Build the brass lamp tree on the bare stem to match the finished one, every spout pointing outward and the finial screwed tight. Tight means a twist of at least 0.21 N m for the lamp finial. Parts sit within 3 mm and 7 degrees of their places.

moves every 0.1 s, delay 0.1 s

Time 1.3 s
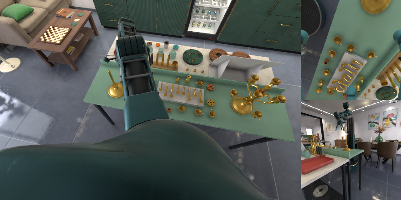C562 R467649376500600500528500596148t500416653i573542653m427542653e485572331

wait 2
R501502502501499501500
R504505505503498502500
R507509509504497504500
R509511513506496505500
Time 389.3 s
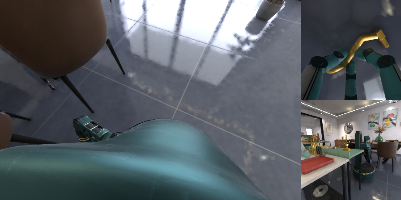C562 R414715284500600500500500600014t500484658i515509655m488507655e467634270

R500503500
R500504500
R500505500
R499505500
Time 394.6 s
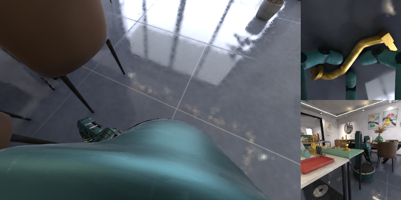C562 R413724285500600500503500600030t500477637i520512636m480512637e460629274

R500501500
R500501500
hold
hold
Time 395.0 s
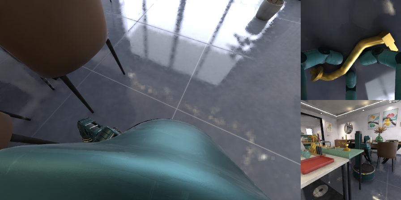C562 R413725285500600500503500600030t500477637i520512636m480512637e460628275

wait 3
R500501500
hold
R500501501
R500502500
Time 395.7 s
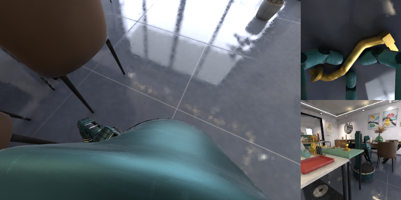C562 R413725285500600500503500600030t500477636i520512636m480512636e459628275

hold
hold
Ri500500501
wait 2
Rt500504501i496498501m504498501
hold
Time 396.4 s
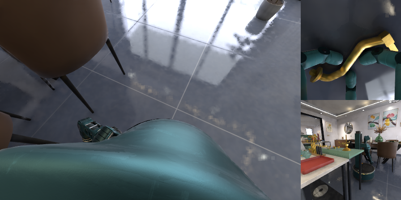C562 R413725285500600500503500600029t500477636i520511636m480512636e459628275

Rt500504500i496498500m504498500
Rt500504500i495497500m505497500
Rt500499500i495497500
Rm504497500
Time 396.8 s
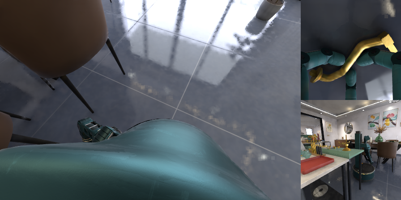C562 R413725285500600500503500600020t500481637i515509637m484509636e459628275

Ri495497500m504497500
R502501499m504498500
R502500499i495497500m504498500
R502498499i495497500m504497500
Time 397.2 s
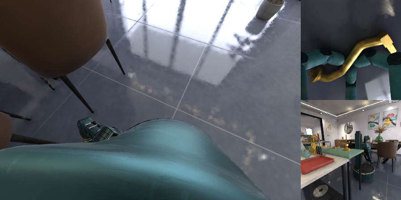C562 R413725285500600500503500600015t500479637i511507637m489506637e459628275

R501496499i495497500m504497500
R500494500i495497499m504497500
R499492500m505497500
R500492501t500504498i497498497m502499498
